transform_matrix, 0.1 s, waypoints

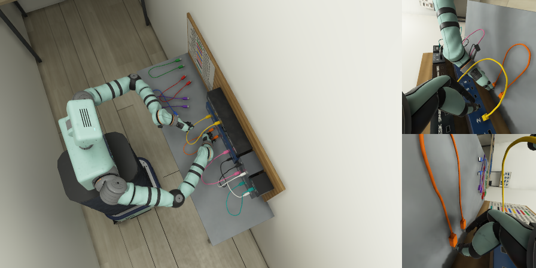R 637 -100 889, 70 7 -71, -10 100 0, 16, tips 12 19 104, 12 60 106, 6 36 62. L 529 -22 1027, 66 26 -71, -36 93 0, 0, tips 13 -32 105, 14 -47 106, 5 -37 62. Base. Camera 286 -609 2576, 16 31 -94, 91 -42 2
right matrix: -0.705 -0.098 0.702 0.637 -0.068 0.995 0.070 -0.100 -0.705 0.001 -0.709 0.889; gripper: 0.016; thumb: 0.012 0.019 0.104; index: 0.012 0.060 0.106; middle: 0.006 0.036 0.062
left matrix: -0.660 -0.357 0.661 0.529 -0.249 0.934 0.255 -0.022 -0.709 0.003 -0.705 1.027; gripper: 0.000; thumb: 0.013 -0.032 0.105; index: 0.014 -0.047 0.106; middle: 0.005 -0.037 0.062
base: 0.000 0.000 0.000

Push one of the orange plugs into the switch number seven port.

right matrix: -0.707 -0.088 0.702 0.642 -0.060 0.996 0.063 -0.100 -0.705 0.003 -0.710 0.882
left matrix: -0.656 -0.368 0.659 0.530 -0.259 0.930 0.261 -0.022 -0.709 0.000 -0.706 1.028; middle: 0.005 -0.037 0.063
base: 0.000 0.001 0.000
